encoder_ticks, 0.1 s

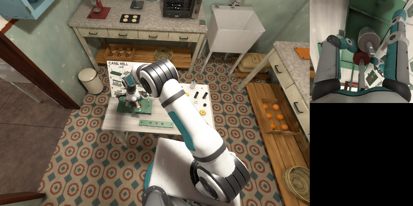R joints -48 61 81 1 38 76, 469 458 56, 0 1 -100, 88 -47 0, 40, tips 0 -29 133, 100 -32 140, 16 23 133, -16 22 134, -89 -29 145. Torso joints 869. Base. Camera 8 204 926, 49 10 -87, 20 -98 0
1502,2740,2967,2057,2478,2908,40,0,-29,133,100,-32,140,16,23,133,-16,22,134,-89,-29,145,869,0,0,2048

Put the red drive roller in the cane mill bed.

1502,2739,2967,2057,2479,2908,47,0,-34,134,102,-33,139,19,27,134,-19,26,134,-93,-31,143,869,0,0,2048
